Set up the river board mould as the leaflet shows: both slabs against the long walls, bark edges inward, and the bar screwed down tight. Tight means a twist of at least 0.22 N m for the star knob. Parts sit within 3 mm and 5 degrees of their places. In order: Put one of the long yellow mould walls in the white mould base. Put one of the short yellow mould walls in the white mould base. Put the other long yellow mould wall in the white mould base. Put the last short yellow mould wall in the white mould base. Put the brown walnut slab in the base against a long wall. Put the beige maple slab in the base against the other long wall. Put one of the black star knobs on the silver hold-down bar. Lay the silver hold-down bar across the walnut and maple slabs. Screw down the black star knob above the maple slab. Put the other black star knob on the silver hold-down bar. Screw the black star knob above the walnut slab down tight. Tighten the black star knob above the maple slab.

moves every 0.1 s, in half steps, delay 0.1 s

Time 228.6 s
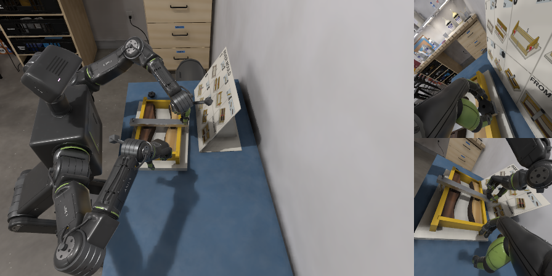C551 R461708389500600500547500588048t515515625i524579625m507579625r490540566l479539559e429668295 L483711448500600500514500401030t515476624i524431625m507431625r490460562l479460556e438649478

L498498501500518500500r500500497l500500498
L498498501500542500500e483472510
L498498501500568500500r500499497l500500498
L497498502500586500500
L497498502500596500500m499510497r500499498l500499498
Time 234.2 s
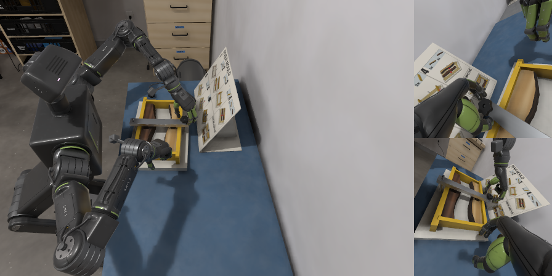C551 R461708389500600500547500588048t515515625i524579625m507579625r490540566l479539559e429668295 L483712448500600501413499549047t515484624i524422626m506422625r490460566l479461559e419656523

L498498501499410498500e511440440
L497498500500406500500
L500498500500404500500e526454413
L500500500500402500500
L498498501500400500500e532476403
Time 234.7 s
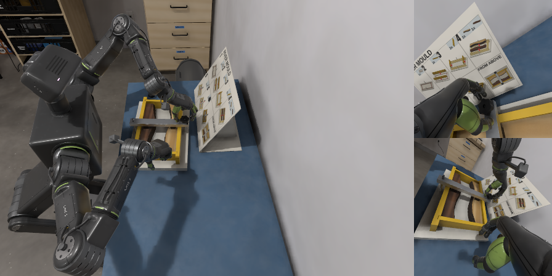C551 R461708389500600500547500588048t515515625i524579625m507579625r490540566l479539559e429668295 L483712448500600500406500465047t515484624i524422626m506422625r490460566l479461559e422642506

L498498501501400502500
L498500501500400503500e532500411
L496500501498400501500
L496498501500402500500e537532439
L497500500501416502500e543550467
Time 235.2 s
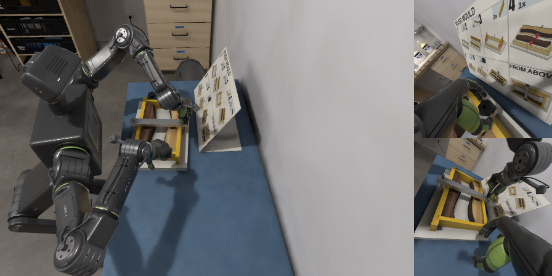C551 R461708389500600500547500588048t515515625i524579625m507579625r490540566l479539559e429668295 L483711448501600500483500401047t515484624i524422626m506422625r490460566l479461559e433642480

L498500501500436503500e540554486
L498500504498464501500
L497500502500488500500e509516499
hold
L497498500500500500500
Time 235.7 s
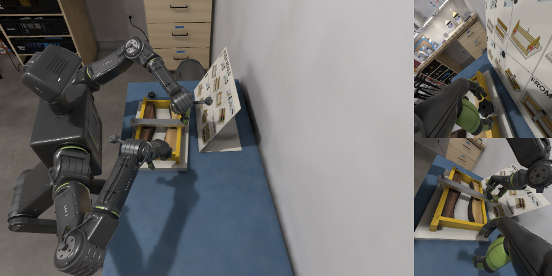C551 R461708389500600500547500588048t515515625i524579625m507579625r490540566l479539559e429668295 L483712448500600500514500401047t515484624i524422626m506422625r490460566l479461559e438649479

Lt500498500i500503500m500502500
Lt500495500i500506500m500505500
Li500506500
Lt500496500i500506500m500505500
Lt500496500i500506500m500505500
